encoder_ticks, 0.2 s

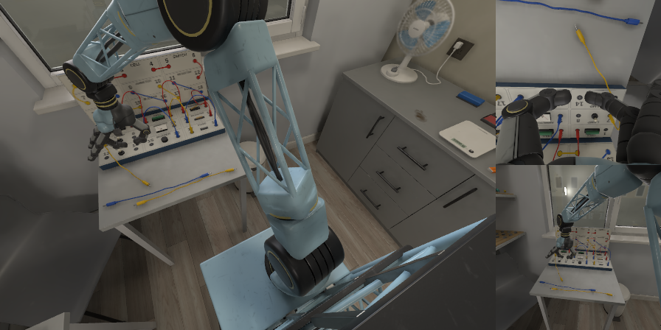R joints -7 29 27 95 -13 57 -50, 667 320 127, 1 5 -100, 5 100 5, 21, tips 0 -24 158, 30 125 157, 0 21 160, -30 124 157. Torso joints 330. Base. Camera 6 170 693, 53 -27 -80, -46 -89 0
1973,2383,2359,3133,1903,2693,1481,21,0,-24,158,30,125,157,0,21,160,-30,124,157,330,0,0,2048

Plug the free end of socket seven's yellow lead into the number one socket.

1982,2396,2371,3123,1916,2719,1452,20,0,-24,158,30,124,157,0,20,160,-30,124,157,330,0,0,2048
